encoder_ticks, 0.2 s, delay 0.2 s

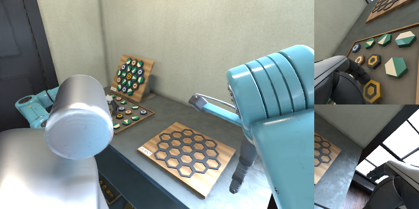R joints 155 59 -65 107 99 -115 50, 482 -297 296, 0 0 -100, 100 0 0, 96, tips 15 -12 123, 21 106 124, 4 106 125. L joints 125 110 -84 106 108 -71 -28, 458 523 28, 0 0 -100, -91 41 0, 58, tips 15 -11 125, 21 -83 126, 4 -83 125. Torso joints 31. Base. Camera 199 -374 550, 51 73 -46, 83 -56 3
3810,2723,1308,3268,3179,740,2619,96,15,-12,123,21,106,124,4,106,125,3465,3294,1089,3254,3279,1237,1728,58,15,-11,125,21,-83,126,4,-83,125,31,0,0,2048

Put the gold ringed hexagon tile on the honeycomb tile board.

3810,2723,1307,3268,3179,740,2619,96,15,-12,123,21,106,124,4,106,125,3463,3296,1085,3255,3279,1243,1725,58,15,-11,125,21,-83,126,4,-83,125,31,0,0,2048
